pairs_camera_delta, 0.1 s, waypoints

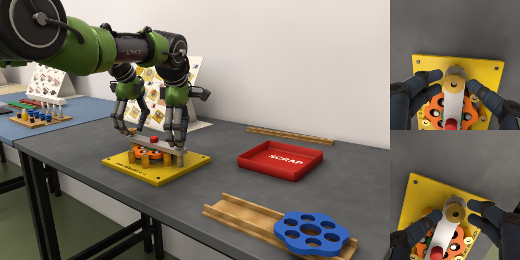R -40 22 840, 3 97 23, -27 22 -94, 35, tips 0 -27 145, 12 26 147, -12 25 147. L -186 -7 968, 0 97 24, 69 -17 71, 36, tips 0 27 146, 12 -26 147, -12 -26 147. Base. Camera 1202, -4 -96 -29

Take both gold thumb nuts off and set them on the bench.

R: position x=+0 y=+2 z=+1 rotation rx=-0.1 ry=-0.1 rz=-0.1 grip=-7 thumb thumb_x=+0 thumb_y=+4 thumb_z=+0 index index_x=+0 index_y=-4 index_z=+0 middle middle_x=+0 middle_y=-4 middle_z=+0 | L: position x=-1 y=+0 z=+0 rotation rx=-0.1 ry=-0.3 rz=-0.1 grip=-7 thumb thumb_x=+0 thumb_y=-4 thumb_z=+0 index index_x=+0 index_y=+4 index_z=+0 middle middle_x=+0 middle_y=+5 middle_z=+0 | base forward=+0 left=+0 turn_left=+0.0
